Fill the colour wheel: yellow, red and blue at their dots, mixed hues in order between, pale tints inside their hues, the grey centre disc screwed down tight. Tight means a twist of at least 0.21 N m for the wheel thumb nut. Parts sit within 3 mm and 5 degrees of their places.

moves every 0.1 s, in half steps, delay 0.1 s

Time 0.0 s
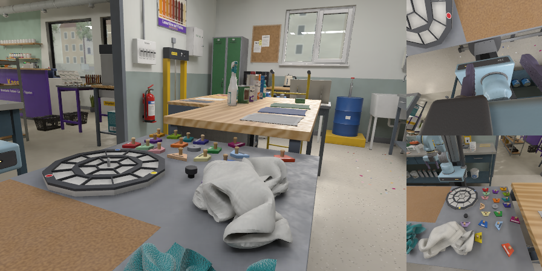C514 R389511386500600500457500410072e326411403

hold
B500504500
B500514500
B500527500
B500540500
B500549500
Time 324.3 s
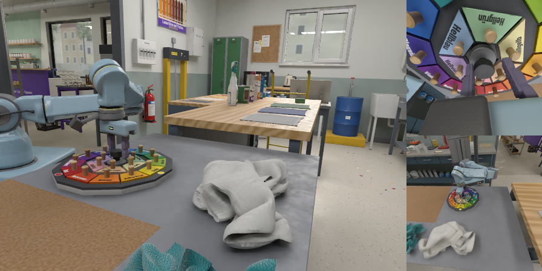C514 R442557422500600501588501453044e433526501

R502500501501440498500
R502500501499440498500
R504500501499438498500
R504500501501438498500
R502500499500524500500
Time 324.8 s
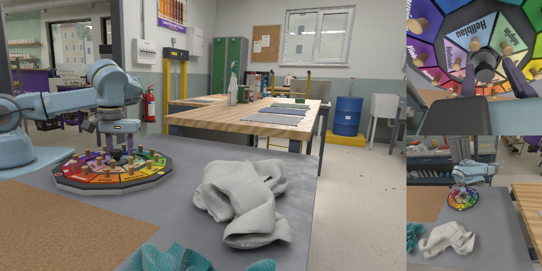C514 R441557423500600501600500502044e431518502

hold
R499502502
hold
hold
R500500500500502500522
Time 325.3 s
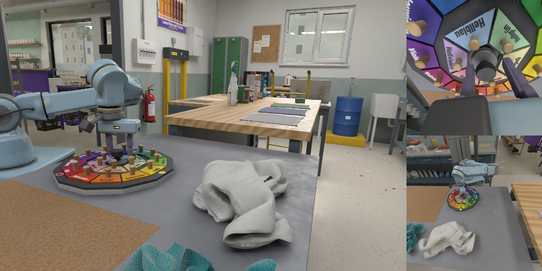C514 R441557422500600501600500491044e432520502

R499500502500506500500
R499502502500508500500
R500500500500508500500
R500498500500508500500
R500500500500508500500
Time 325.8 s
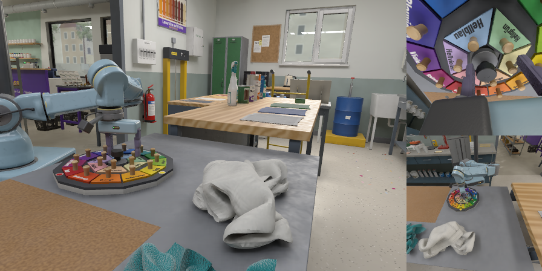C514 R441557423500600501599500485066e432521502

R500500500500508500500
R501500498500508500500
R501500498500508500500
R500500500
hold
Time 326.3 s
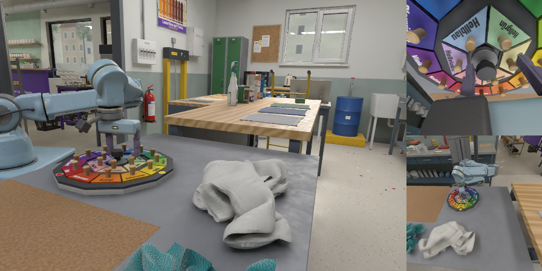C514 R441557422500600501598500478066e432522502

hold
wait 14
R500500500500486500500
R500500500500462500500
R500500500500444500500
R500500500500440500500
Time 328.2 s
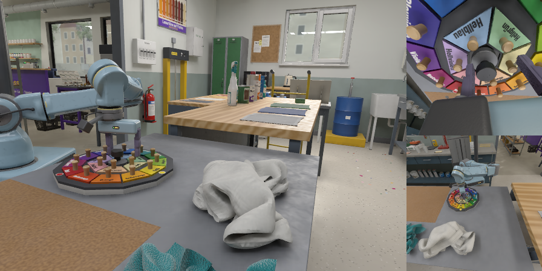C514 R441557423500600501600500496066e431518502

R500500500500440500500
R500500500500438500500
R502498501501438498500
R502498501501440498500
R502500501501440498500
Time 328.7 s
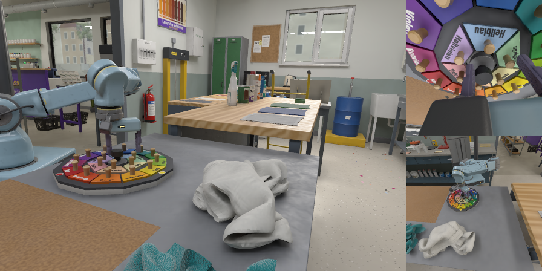C514 R440557422500600501585500552066e428507503

R502500501499440498500
R504500501498440499500
R504500501500440500500
R500500500500524500500
hold
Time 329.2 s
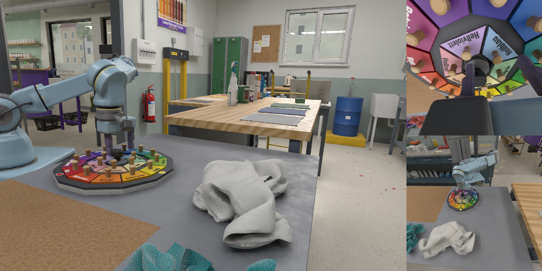C514 R440557423500600501550499587066e426500502

R502502501500520500500
hold
hold
R501500498500504500505
R501500498500506500500
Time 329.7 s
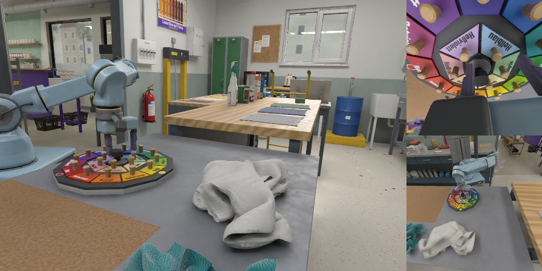C514 R440557422500600500567500574066e426502503

R501500498500508500500
R500500500500508500500
R500500500500508500500
R500500500500508500500
R500500500500508500500
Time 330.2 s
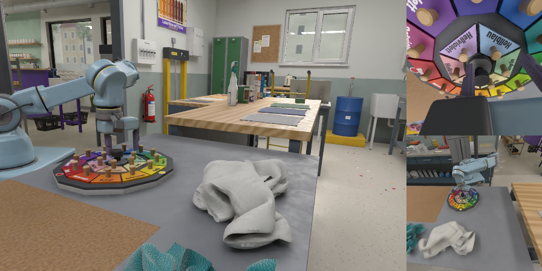C514 R440557422500600501572500570071e427503503

R500500500500508500500
R500500500500508500500
R500498500500506500500
hold
R500500500
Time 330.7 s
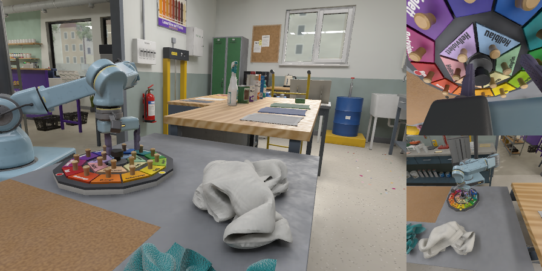C514 R440557423500600501576500565071e427504503

hold
R500500500
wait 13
R500500500500488500500
R500500500500464500500
R500500500500446500500
R500500500500442500500
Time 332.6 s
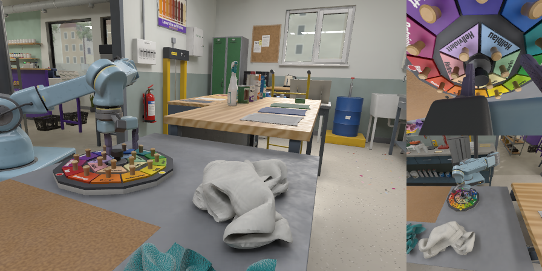C514 R440557422500600501563500577071e426502502

R500498500500442500500
R502500501500442500500
R502500501500444500500
R502500501501444498500
R502500501501442498500
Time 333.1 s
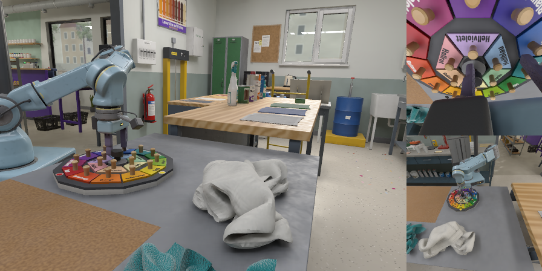C514 R440557422500600500509500600071e422489500

R504500501500442500500
R504500501500442500500
R502500501501442498500
R502500501500524500500
hold
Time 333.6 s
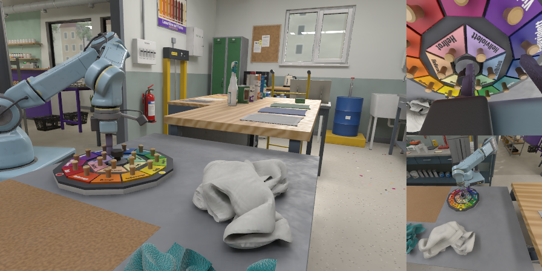C514 R439557422500600501468499595071e418481497

hold
hold
hold
R501500498500502500500
R501500498500506500500
R501500498500508500500
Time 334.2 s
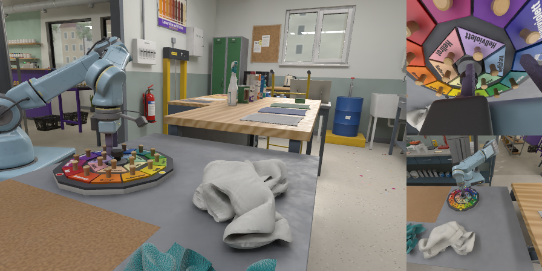C514 R439557422499600501487499599071e420485498

R502500499500508500500
R502500501500508500500
R500500500500508500500
R500500500500508500500
R500500500500510500500
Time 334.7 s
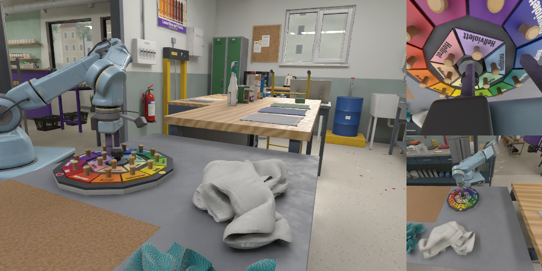C514 R440557422499600501494499600071e420486499

R500502500500508500500
R500502500500504500500
hold
hold
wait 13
R500494500
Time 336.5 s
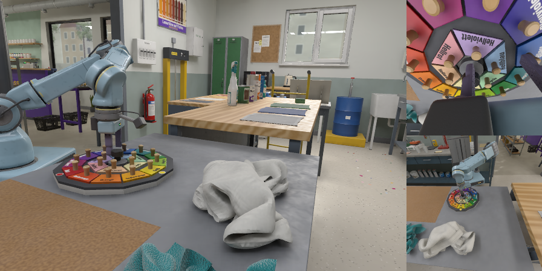C514 R440557422499600501499499600071e420487499

R500490500
R500488500
R500488500
R500488500
R498490501
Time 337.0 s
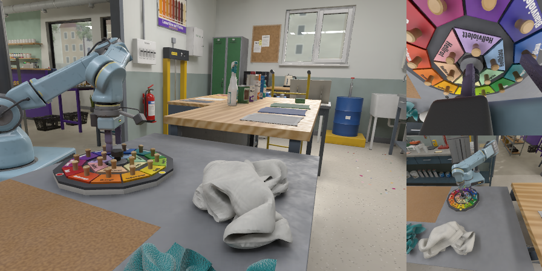C514 R440554422499600501499499600071e419485499

hold
hold
hold
R500500500500496500500
R500500500500474500500
R500500500500452500500
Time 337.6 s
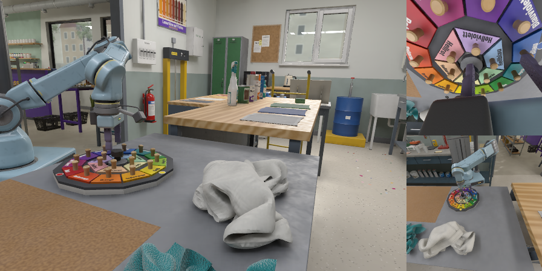C514 R439553422499600501498499600071e419484499

R501500498500444500500
R500500500500442500500
R502500501500440500500
R504500501500440500500
R502500499500440500500
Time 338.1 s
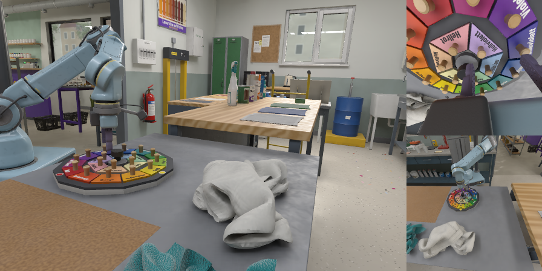C514 R439553422499600500444499583071e413473493

R501500498501440498500
R500500500500510500500
hold
R503502503
hold
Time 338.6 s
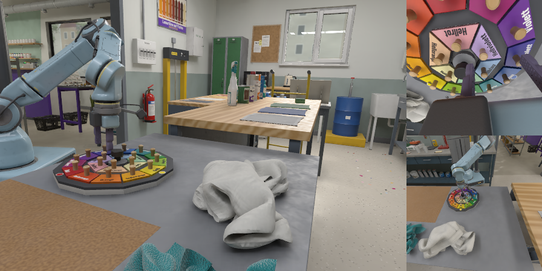C514 R439553422499600500434499575071e412471493

hold
R500500500500504500500
R500500500500508500500
R500500500500508500500
R502500501500508500500
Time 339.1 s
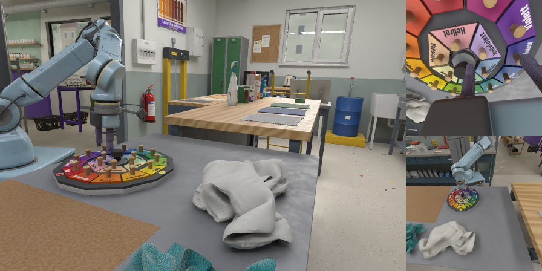C514 R439553422499600500437499578071e412472493

R502500501500508500500
R500498500500508500500
R500500500500508500500
R501500498500508500500
R501500498500508500500
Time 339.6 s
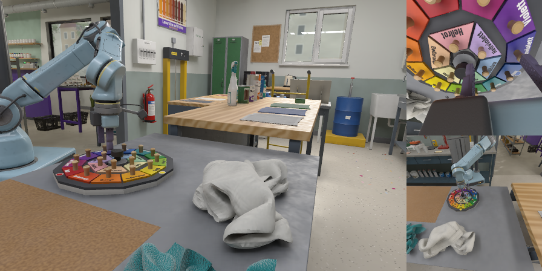C514 R439553423498600500443499582071e413473494

hold
hold
R500500500
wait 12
R500496500
R500492500
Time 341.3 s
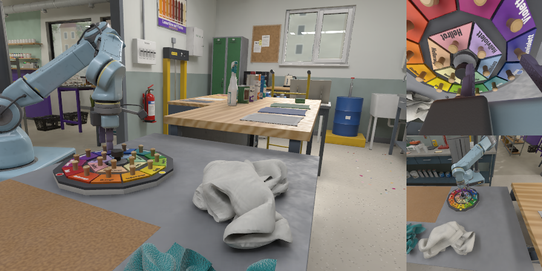C514 R439553423498600500445499584071e413473494

R500490500
R500490500
R500488500
R501490498
R501494498
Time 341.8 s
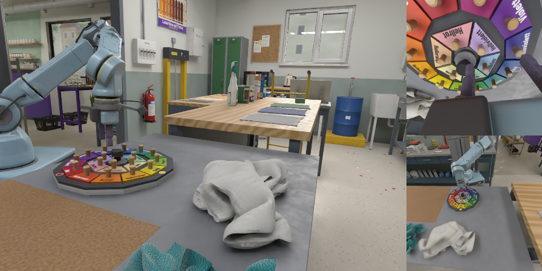C514 R439550422498600500445499584071e412472494

R500498500
hold
hold
hold
R500500500501500498500
hold
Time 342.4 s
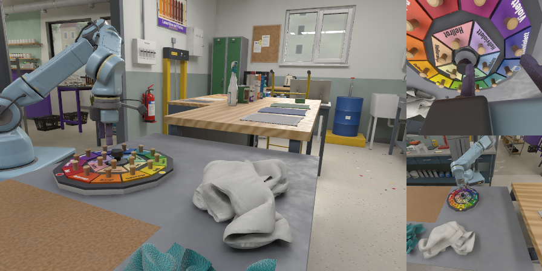C514 R439550422499600501445499584071e411471494

hold
R500500500499500498500
hold
hold
hold
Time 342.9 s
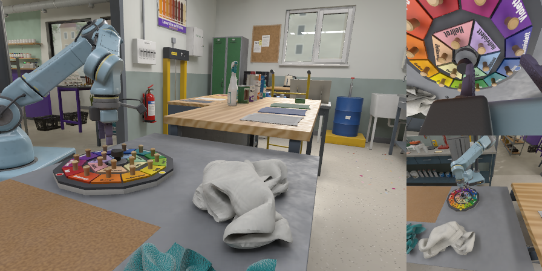C514 R439550422500600500445500584071e411471494

R500500500500488500500
R500500500500466500500
R500500500500450500500
R500500500500444500500
R500500500500444500500
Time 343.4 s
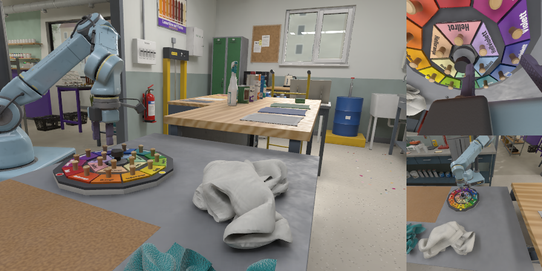C514 R439550422500600500421500561071e408466490

R500498500500446500500
R500500500500446500500
R500500500500446500500
R500500500500446500500
R500500500500444500500
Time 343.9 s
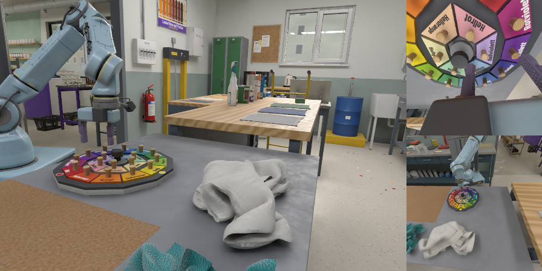C514 R439550422500600500401500513071e402458483

R500500500500446500500
R500498500500446500500
R500498500500446500500
R500500500500446500500
R500500500500446500500
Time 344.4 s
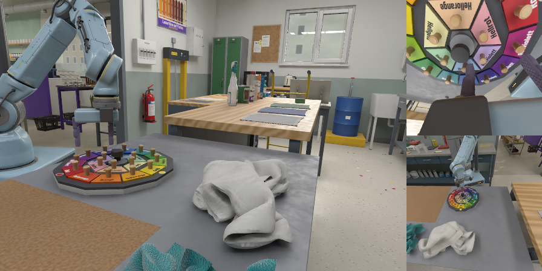C514 R439550422500600501408500462071e397453475

R500500500500446500500
R500500500501446498500
R500500500501444498500
R498500499500444500500
R500500500500448500500
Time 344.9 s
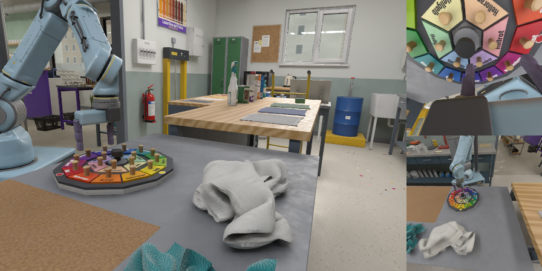C514 R439550422501600501436501423071e394450470

R500500500498446499500
R500500500498446499500
R499500502500446500500
R500500500500446500500
R500500500500446500500
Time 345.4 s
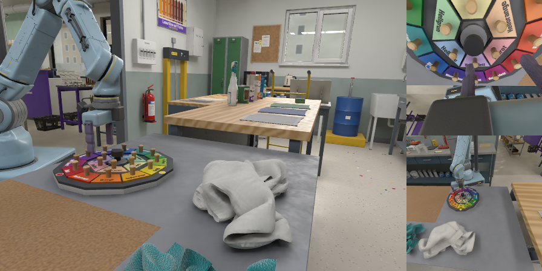C514 R439550423500600501488501401071e390447463

R500498500500446500500
R500498500500446500500
R500500500501460498500
R500502500501480498500
R498500499500496500500
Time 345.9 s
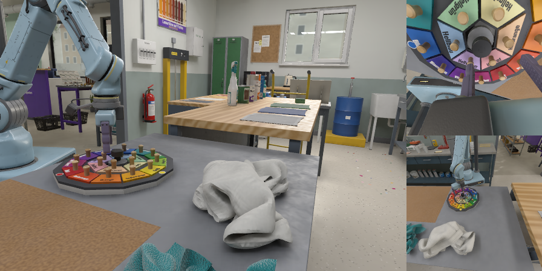C514 R439550423501600501528501404071e388446459

R500500500
hold
hold
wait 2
R500502500e486494464
R500508500e483494453
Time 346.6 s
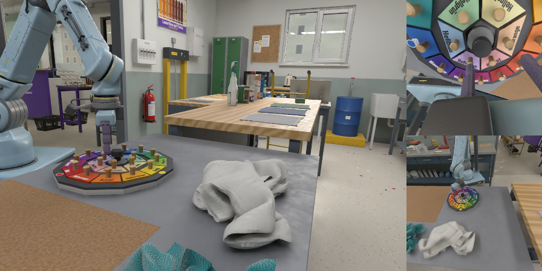C514 R439550423500600501528501404071e388446459

R499508498
R501512502
R502512501
R501512498
R500512500
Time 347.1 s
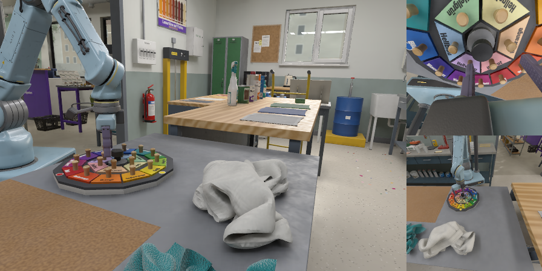C514 R439553422500600501527501404071e388446453

R500510500
R499510502
R500510500
R500512500
R500512500
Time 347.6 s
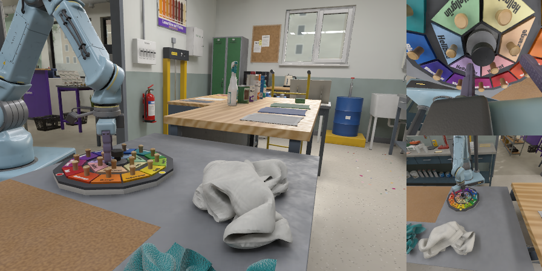C514 R439556422500600501528501404071e390447452

R500508500
hold
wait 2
R500500500500500500460
R500500500500500500460
R500500500500500500460
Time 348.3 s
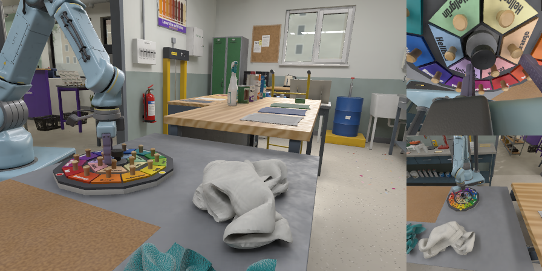C514 R439557422500600501527501404065e390448452

R500500500500500500460
R500500500500500500460
R500500500500500500468
hold
R501500502
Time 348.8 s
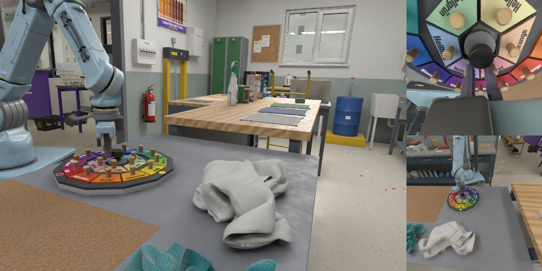C514 R439557422500600501527501404000e390448452

hold
hold
hold
hold
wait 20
R500500500500500500540
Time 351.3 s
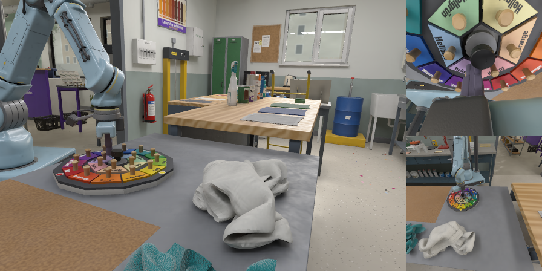C514 R439557422500600501527501404000e390448452

R500500500500500500540
R500500500500500500540
R500500500500500500540
R504500499500500500540
R500500500500500500539
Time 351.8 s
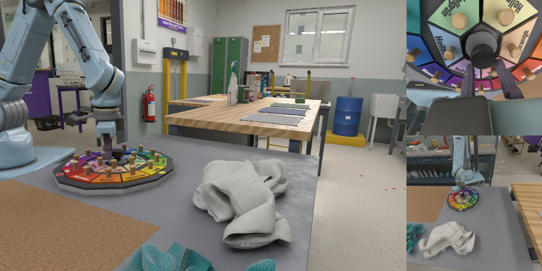C514 R439557422500600501527501404048e390448452

R500500500
hold
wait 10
R500502500
hold
R501504498
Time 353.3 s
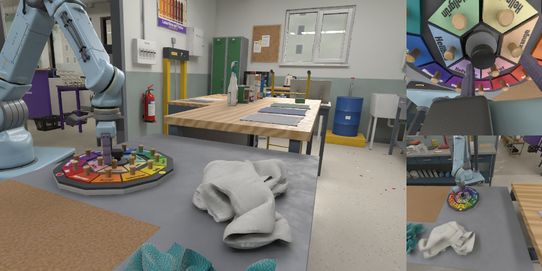C514 R439557422500600501527501404072e390448452

hold
hold
R500500500
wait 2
R500500500500500500460
R500500500500500500460
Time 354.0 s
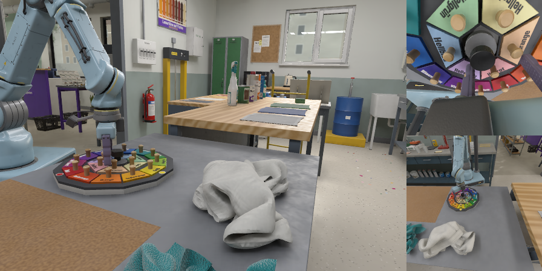C514 R439558422500600501527501404072e391448452

R500500500500500500460
R500500500500500500460
R500502500500500500460
R500500500500500500465
hold
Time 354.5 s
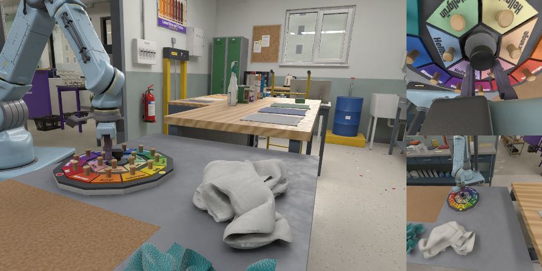C514 R439558422500600500527500404017e391448452

hold
R500500500
hold
hold
hold
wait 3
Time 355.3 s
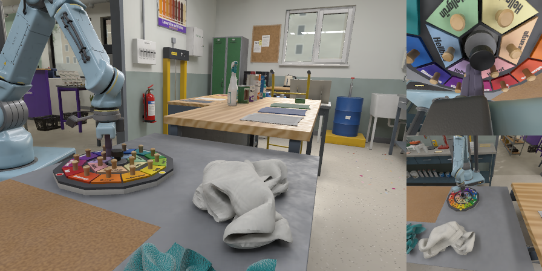C514 R439558422500600501527501404000e391448452

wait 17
R499500496
R500498494
R498496493
R497494495
R499488498
R500482500
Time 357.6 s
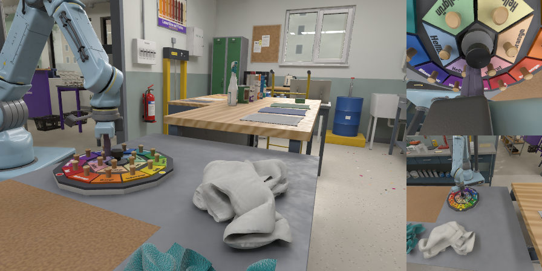C514 R439557421500600501527501404000e390448451

R501478502
R502478501
R500482500
R499488498500498500514
R499492498500484500507
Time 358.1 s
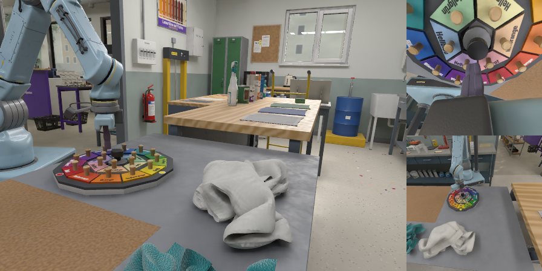C514 R439551421500600501527500404000e386446452

R498494499500470500510
R496496501500464500500
R496500501500464500509
R496502499500464500500
R496500499500464500505
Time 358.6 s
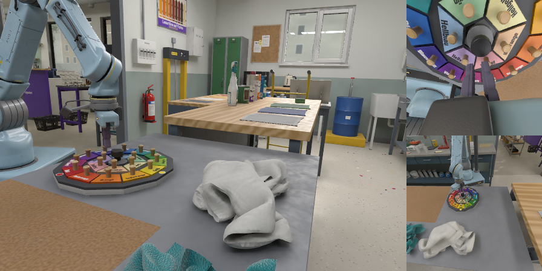C514 R438550421500600500551500414014e385445450

R499500498498464499500
R501500498500464500504
R500500500500464500500
R500500500500464500505
R502500501500466500500
